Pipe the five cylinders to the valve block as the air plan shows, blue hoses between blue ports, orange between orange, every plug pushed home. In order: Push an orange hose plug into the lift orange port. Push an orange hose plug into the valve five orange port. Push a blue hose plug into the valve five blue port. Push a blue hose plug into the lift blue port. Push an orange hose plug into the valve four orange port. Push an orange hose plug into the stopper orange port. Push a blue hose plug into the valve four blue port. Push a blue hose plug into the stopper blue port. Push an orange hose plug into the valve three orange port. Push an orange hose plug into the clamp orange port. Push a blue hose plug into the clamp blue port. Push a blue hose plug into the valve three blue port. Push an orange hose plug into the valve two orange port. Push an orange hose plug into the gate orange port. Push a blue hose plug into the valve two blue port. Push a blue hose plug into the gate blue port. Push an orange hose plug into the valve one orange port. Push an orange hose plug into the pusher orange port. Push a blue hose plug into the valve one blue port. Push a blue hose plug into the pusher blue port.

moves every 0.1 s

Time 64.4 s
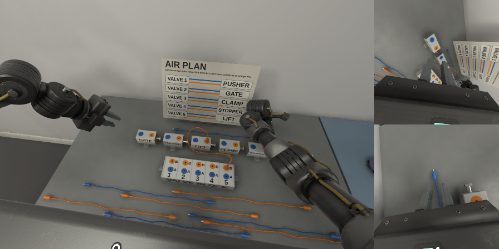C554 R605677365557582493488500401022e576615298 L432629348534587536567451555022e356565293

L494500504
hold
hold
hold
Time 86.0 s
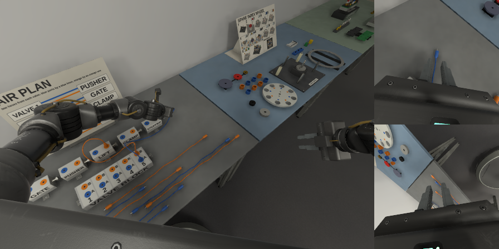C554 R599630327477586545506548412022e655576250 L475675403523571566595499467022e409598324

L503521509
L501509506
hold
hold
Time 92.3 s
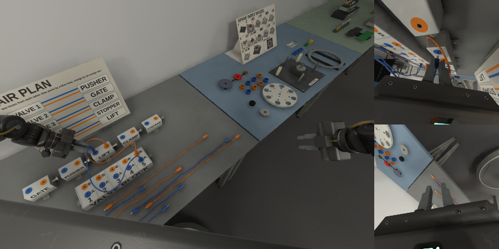C554 R599630327477586545506548412022e655576250 L395669339570570510485500599011e353578281

L500503499
L500505499
L500506499
L500506500
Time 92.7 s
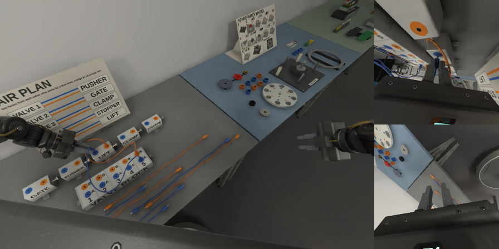C554 R599630327477586545506548412022e655576250 L395671339570570510485500599011e353579282

L500506500
L500506500
L500507500
L500508500
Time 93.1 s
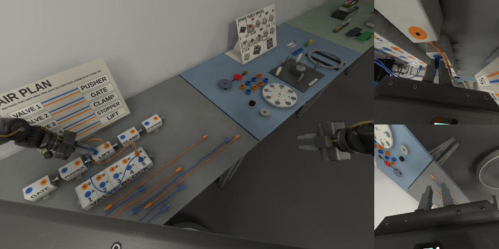C554 R599630327477586546506548412022e654576251 L395672340571570511485500599011e354580283

L500509500
L500511500
L500511500
L500511500
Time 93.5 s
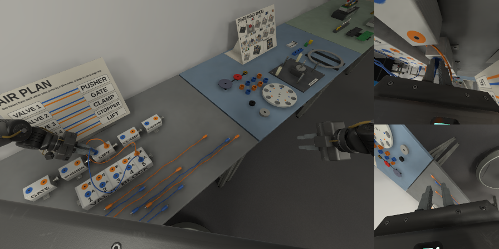C554 R599630327477586546506548412022e654576251 L395674340571569511486500599011e354581284

L500501501
hold
hold
hold
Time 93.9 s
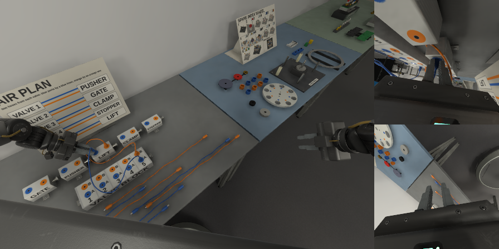C554 R599630327477586545506548412022e655576250 L395674339571570510486500599011e355581283

hold
hold
L500500500
L500499500
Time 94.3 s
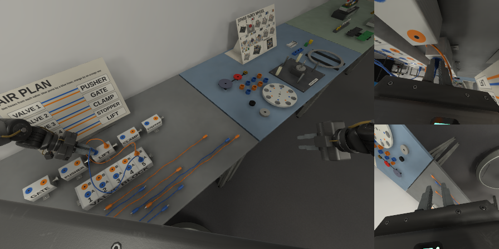C554 R599630327477586545506548412022e655576250 L395674339570570510485500599011e354581283

L500498500
hold
hold
L500498501500500500514
L500498501500500500511
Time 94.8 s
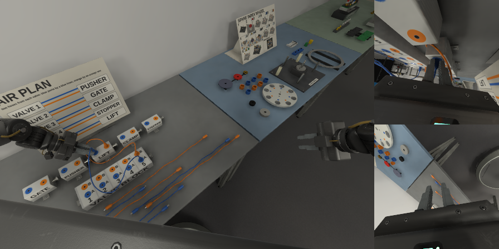C554 R599630327477586545506548412022e655576250 L395674339570571510485500599012e354581283

hold
hold
L496497498
L489490497
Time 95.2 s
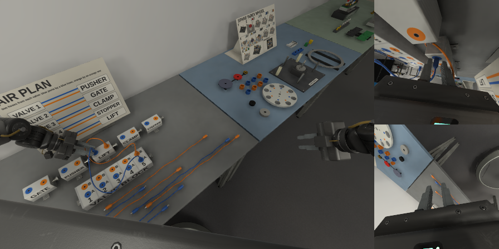C554 R599630327477586545506548412022e655576250 L395673340570571510485500599022e354580283

L481476499
L475461502
L484453512505504502500
L505454525514512505500
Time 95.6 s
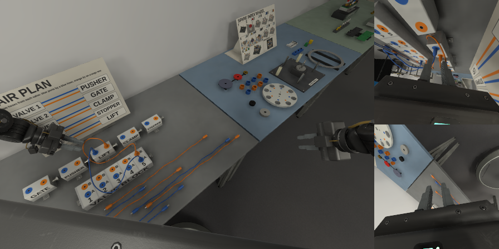C554 R599630327477586545506548412022e655576250 L387660341569571511487498599022e351572280

L528462535521519509500
L542470538525522511500
L550477534525523511500
L554482531526523511500
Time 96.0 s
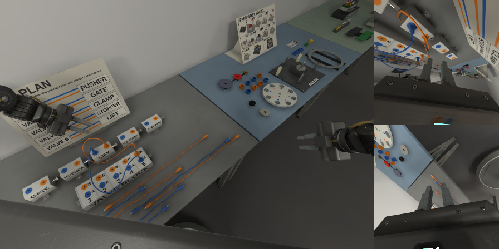C554 R599630327477586545506548412022e655576250 L401647354563576515516468593022e352569285

L556485528527523511500
L558488525527523512500
L561491522526523512500
L562494520526522511500e519508527
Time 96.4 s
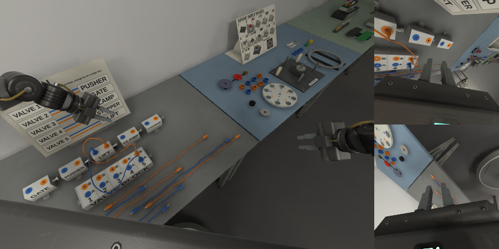C554 R599630327477586545506548412022e655576251 L424642365557579524550444566022e357571294

L563497517526523511500
L563499514527523511500
L564503509527523511500
L563506506526523511500
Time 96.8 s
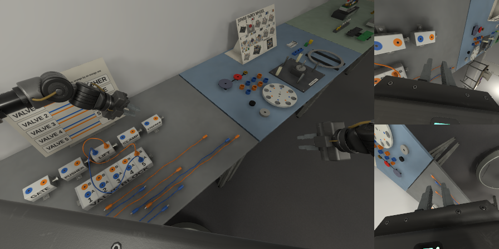C554 R599630327477586545506548412022e655576250 L449642371554576535574437523022e367577305

L563510504526523511500
L564513501527523512500
L562518497527522511500
L562521494526523511500e536528515
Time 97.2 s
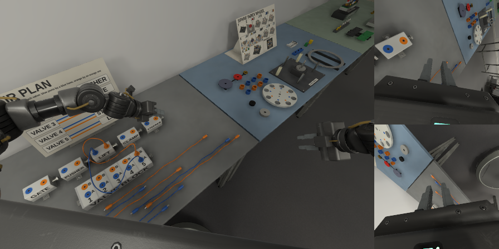C554 R599630327477586545506548412022e655576250 L474646372555571545583450476022e380586313

L559526491526522511500e537530511
L557530489526522511500
L554536485525521511500
L551540484524521510500
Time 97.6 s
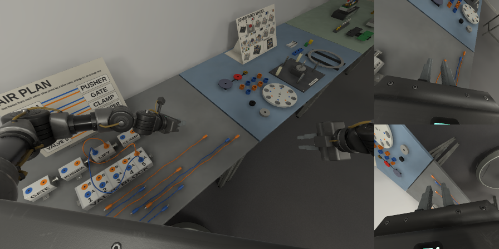C554 R599630327477586545506548412022e655576250 L497658368559563550576478438022e395599317

L545542484520517508500
L538543486514512506500
L528537491508507503500
L519528497504503501500
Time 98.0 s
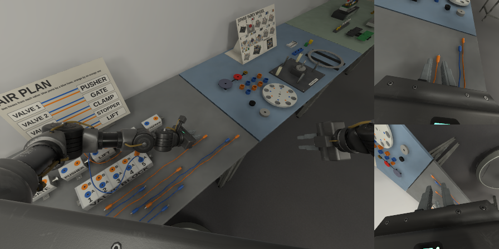C554 R599630327477586545506548412022e655576250 L513674362563558552564499423022e410611315

L510517501
L504508501
hold
hold
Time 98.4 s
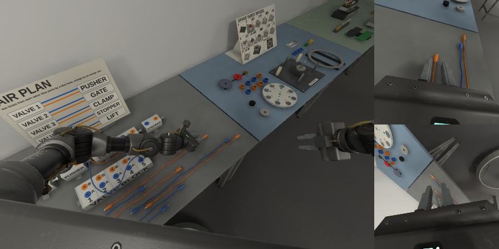C554 R599630327477586545506548412022e655576250 L516678363563557552563500423022e414613314

hold
hold
hold
L499500500
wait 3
L506502505
L513505510
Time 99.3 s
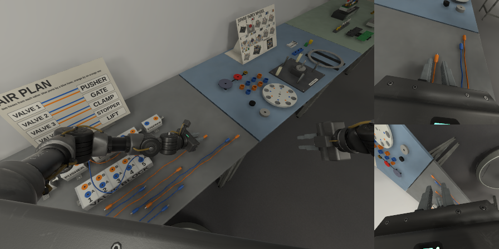C554 R599630327477586545506548412022e655576250 L517679364563557552563500423022e415613314

L518508513
L517512512
L512514508
L506515504
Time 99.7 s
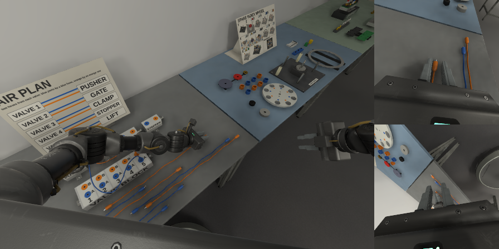C554 R599630327477586545506548412022e654576250 L523684368563557552563500423022e423615315

L501512501
L499509500
hold
hold
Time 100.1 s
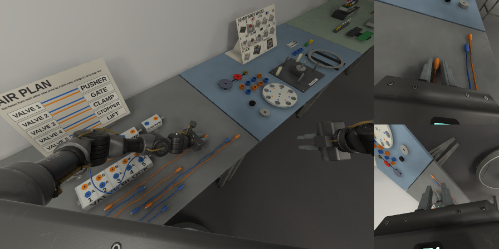C554 R599630327477586545506548412022e655576250 L523687368563557552563500423022e426617314

hold
L500500500500500500478
hold
hold
hold
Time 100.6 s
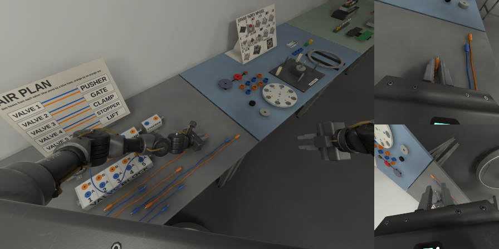C554 R599630327477586545506548412022e655576250 L523687368563557552563500423012e426617314

hold
hold
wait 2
L497485499
L492470497498498499500
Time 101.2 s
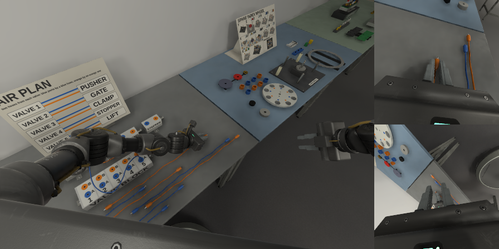C554 R599630327477586545506548412022e654576250 L522683368563557552564500423011e425616314

L480458494490490496500
L468458488481481492500
L458462485475474489500e455488495
L452468483473471488500e456489492
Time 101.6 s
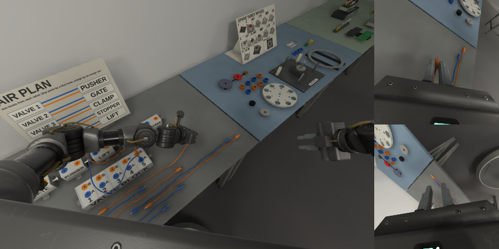C554 R599630327477586545506548412022e655576250 L510668363556564553580474446011e409611314

L450473482472470488500e459488491
L449476481471470488500e462486491
L448479480471470487500e464483492
L447482479471470487500e465479494
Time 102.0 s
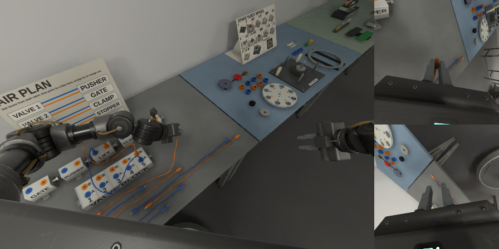C554 R599630327477586545506548412022e655576250 L489658355548574547585448495011e393606311

L447484479471470488500
L446485479470470488500
L447488478470470488500
L447491477470470488500
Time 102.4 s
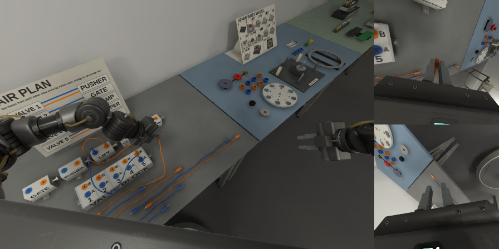C554 R599630327477586545506548412022e655576250 L469652347545582535566443549011e379596307

L447494477470470487500
L447497477469469487500
L448502477469469487500
L450507478469469487500
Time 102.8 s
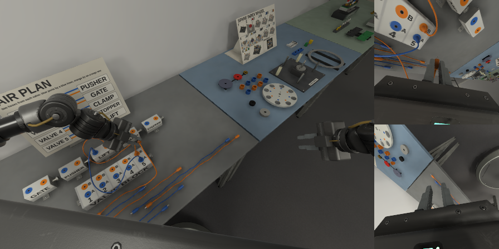C554 R599630327477586545506548412022e655576250 L448651338548585520527464589011e364586296

L453516479470469487500
L457524481472471487500
L465534484478477490500
L473539489486485493500
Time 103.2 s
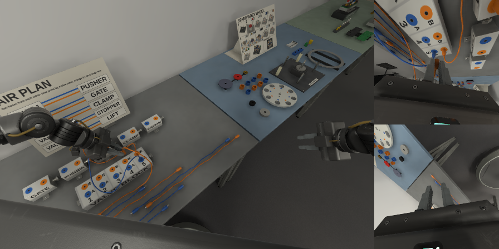C554 R599630327477586545506548412022e655576251 L433662331556582509489496599011e355582283

L485536494493492497500
L493527498
L499515499
L500506499
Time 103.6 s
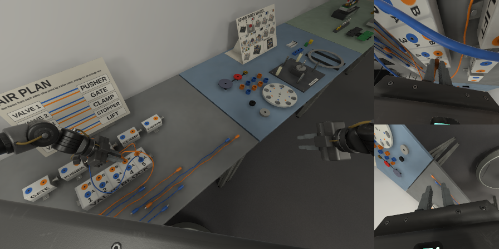C554 R599630327477586545506548412022e655576250 L430671330557582509485500599011e355586281

hold
hold
hold
hold
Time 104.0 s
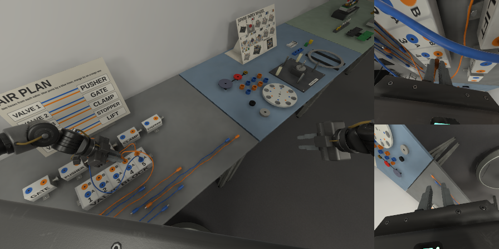C554 R599630327477586545506548412022e655576250 L430671330557582509485500599011e356586281

hold
hold
hold
L500500500
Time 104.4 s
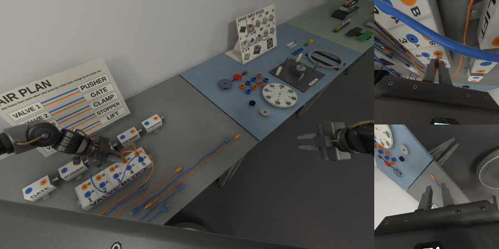C554 R599630327477586545506548412022e655576250 L430671330557582509485500599011e355586281

L500502500
L500504500
L500505500
L500506500
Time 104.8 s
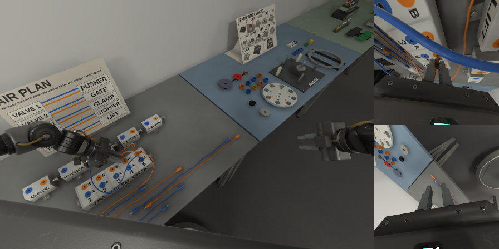C554 R599630327477586545506548412022e655576250 L430673330557582509485500599011e356586281

L500506500
L500507500
L500506500
L500507500
